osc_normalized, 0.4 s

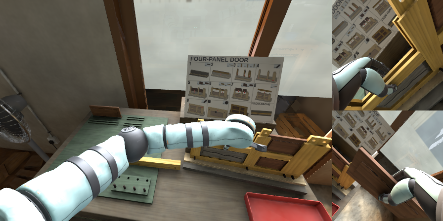R 453 -480 1208, -1 -1 -100, 100 0 -1, 9, tips 12 26 105, 20 47 106, 5 48 105. L 519 -116 990, 0 0 -100, -100 -1 0, 18, tips 13 -23 104, 20 -53 105, 6 -53 105. Base. Head 14 36. Camera 117 8 1459, 75 21 -63, 25 -97 -2

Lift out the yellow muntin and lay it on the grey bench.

[0.000, 0.000, 0.000, 0.000, 0.000, 0.000, 1.00, 0.000, 0.000, 0.000, 0.000, 0.000, 0.000, 0.000, 0.000, 0.000, 0.005, -0.001, 0.338, 0.000, 0.000, 0.000, 0.93, 0.000, 0.000, 0.000, -0.001, 0.010, -0.003, -0.005, 0.006, -0.003, 0.000, 0.000, 0.000, 0.000, 0.000]
